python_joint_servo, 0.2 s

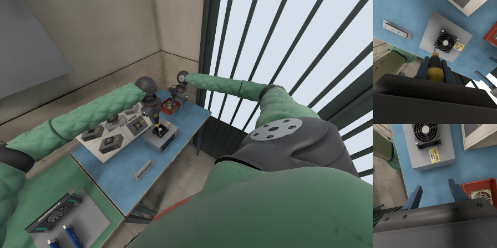R joints 38 64 -46 104 93 -82 -76, 679 -401 164, -11 41 -91, 96 28 1, 66. L joints 71 10 -82 107 73 -99 124, 590 -202 255, 0 0 -100, 50 -87 0, 29. Torso joints 877. Base. Head -38 50. Camera 124 -54 771, 50 -39 -77, -62 -79 0
right.servo_j([0.660, 1.117, -0.811, 1.821, 1.618, -1.436, -1.332])
right.gripper.move(0.066)
left.servo_j([1.243, 0.172, -1.435, 1.868, 1.271, -1.731, 2.166])
left.gripper.move(0.029)
torso.move(0.877)
base.move(0.000, 0.000, 0.000)
head.move(-0.664, 0.872)

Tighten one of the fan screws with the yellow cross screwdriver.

left.servo_j([1.254, 0.171, -1.451, 1.865, 1.278, -1.716, 1.996])
left.gripper.move(0.000)
